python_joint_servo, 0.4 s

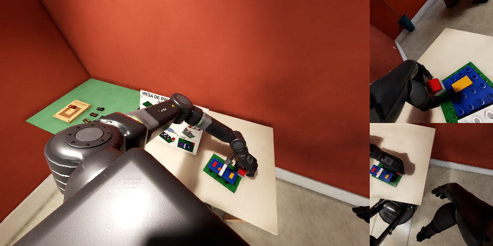R joints 68 79 -63 111 -79 86 -143, 333 -330 324, -57 29 -77, 81 8 -58, 96, tips 15 -12 123, 21 106 124, 4 106 125, -13 107 122, -28 104 102. L joints 64 15 -105 75 94 -30 -39, 404 -60 38, 1 -2 -100, -2 100 -2, 31, tips 15 -15 124, 15 -79 125, 7 -44 74, -10 -41 65, -22 -40 58. Torso joints 397. Base. Head 40 52. Camera 49 46 722, 47 40 -79, 64 -77 0
right.servo_j([1.193, 1.386, -1.107, 1.932, -1.377, 1.505, -2.492])
right.gripper.move(0.096)
right.move_thumb(0.015, -0.012, 0.123)
right.move_index(0.021, 0.106, 0.124)
right.move_middle(0.004, 0.106, 0.125)
right.move_ring(-0.013, 0.107, 0.122)
right.move_little(-0.028, 0.104, 0.102)
left.servo_j([1.111, 0.269, -1.827, 1.310, 1.635, -0.519, -0.678])
left.gripper.move(0.031)
left.move_thumb(0.015, -0.015, 0.124)
left.move_index(0.015, -0.079, 0.125)
left.move_middle(0.007, -0.044, 0.074)
left.move_ring(-0.010, -0.041, 0.065)
left.move_little(-0.022, -0.040, 0.058)
torso.move(0.397)
base.move(0.000, 0.000, 0.000)
head.move(0.697, 0.908)

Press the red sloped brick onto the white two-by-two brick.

left.servo_j([1.125, 0.276, -1.829, 1.332, 1.625, -0.523, -0.654])
left.gripper.move(0.041)
left.move_thumb(0.015, -0.006, 0.124)
left.move_index(0.015, -0.087, 0.125)
left.move_ring(-0.010, -0.040, 0.066)
left.move_little(-0.021, -0.039, 0.060)
